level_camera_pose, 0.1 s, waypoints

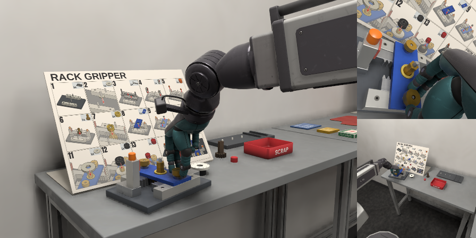R -2 217 671, 0 100 -1, -37 0 93, 17, tips 11 30 121, 23 63 123, 6 61 122, -8 30 73, -17 31 64. Camera 280, 0 16 99, 100 1 0
R500554418500600499463500593017t500500500i500500500m500500500r500500500l500500500

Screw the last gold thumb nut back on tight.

R499554418500600500466500594002t509514496i499495499m500493497r500498494l501499495
